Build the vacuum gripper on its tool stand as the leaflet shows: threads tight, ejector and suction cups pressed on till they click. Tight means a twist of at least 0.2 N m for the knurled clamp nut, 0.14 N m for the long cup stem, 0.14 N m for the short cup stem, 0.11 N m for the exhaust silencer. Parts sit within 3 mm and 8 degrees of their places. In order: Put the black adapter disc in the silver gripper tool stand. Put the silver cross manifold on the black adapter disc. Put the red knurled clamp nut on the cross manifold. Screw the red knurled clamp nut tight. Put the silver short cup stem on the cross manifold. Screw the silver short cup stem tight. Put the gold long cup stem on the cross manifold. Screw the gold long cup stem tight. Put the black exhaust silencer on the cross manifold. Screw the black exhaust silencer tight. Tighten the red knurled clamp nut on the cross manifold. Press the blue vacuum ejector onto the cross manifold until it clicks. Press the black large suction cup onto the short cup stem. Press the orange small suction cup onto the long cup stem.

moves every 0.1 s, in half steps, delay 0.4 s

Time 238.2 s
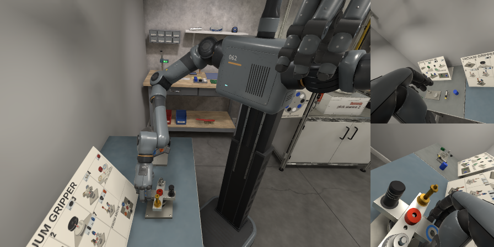C531 R468657365499600500498500400036t517515624i525567624m506568624r486542556e471574471 L545512313500600500574500567096t517513622i529394623m506393625r482393621e639509319

R537468497500586500500t500504500r500499504e575574498 L504500499
R537476497501588502500e578570480
R532500498501576502500e572560467
R526522500501558502500t500501500
R516534499501534502500 L499500498
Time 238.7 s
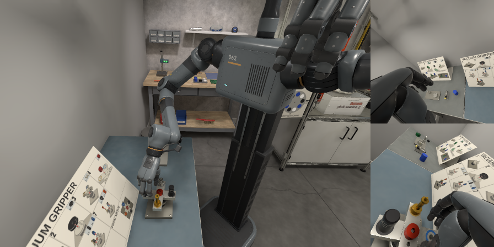C531 R473648366500600500457500410037t517520624i526573624m506573625r487541565e479582477 L545511314500600499574501567096t517513622i529394623m506393625r482393621e639509318

R506534498
R501524502
R501508502500500500500
hold
hold
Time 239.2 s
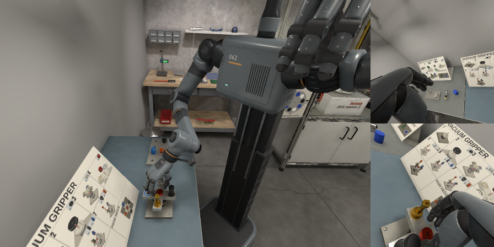C531 R479651366499600500417500444034t517521624i526572625m506572625r487541566e496596470 L545511313500600499574501567096t517513622i529394623m506393625r482393621e640508319

R500500500500512500500
R498500501500526500500t500503500i500498500m500496500
R498500501500524500500t500505500i500495500m500494500
R500500500500516500500t500505500m500494500
R500500500500508500500t500505500i500495500m500494500
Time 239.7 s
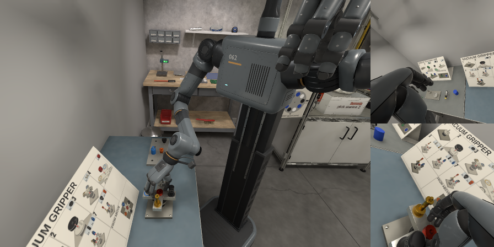C531 R480653366499600500417500445034t517521624i526572625m506572625r487541566e497596470 L545511313500600499574501567096t517513622i529394623m506393625r482393621e640508319

Rt500505500i500495500m500494500
Rt500499500i500495500m500494500 L498500501
Ri500495500m500499499
Ri500495500
Rt500505499i500499500m500497499
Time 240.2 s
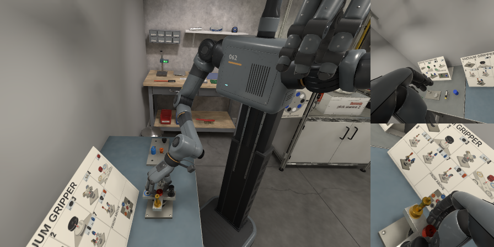C531 R480654366500600500409500458023t517526624i525566625m506565625r487541566e501599467 L545511313500600499574501567096t517513622i529394623m506393625r482393621e640508319

Rt501512498i500498499m500494499r500500499
Rr500500497
R500500500500498500500t501514497i500495498m500493497
R500500500500486500500t502518494i499492497m500490495r500500497
R500500500500474500500t502519494i499491497m500489495r500500497
R500500500500466500500t501520494e468482524
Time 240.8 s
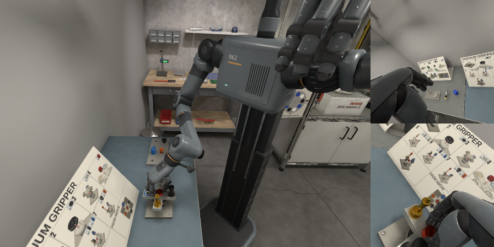C531 R479654366500600500409500458020t517526624i525562625m506562625r487541566e501599467 L545511313500600499574501567096t517513622i529394623m506393625r482393621e640508319

R500498500500464500500m500490496r500500497
R500498500500464500500t500522493i499489497m500490496
R502500499499466498500t500524492i499487496m500489495r500501497
R502498499499466498500t500526491i499486495m500489495
R502498499500466500500r500501498
